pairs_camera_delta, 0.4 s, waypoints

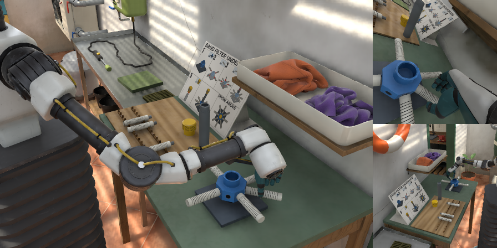R 229 192 1102, 5 82 58, 29 -56 77, 36, tips 16 21 124, 21 72 125, 4 72 125, -12 73 122, -27 75 109. Base. Camera 832, -1 -85 -53

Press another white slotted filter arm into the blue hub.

position x=-27 y=-69 z=+7 rotation rx=+0.6 ry=+21.9 rz=+14.3 grip=+1 thumb thumb_x=+0 thumb_y=+0 thumb_z=+0 index index_x=+0 index_y=+0 index_z=+0 middle middle_x=+0 middle_y=+0 middle_z=+0 ring ring_x=+0 ring_y=+0 ring_z=+0 little little_x=+0 little_y=+0 little_z=+0 | base forward=+0 left=+0 turn_left=+0.0
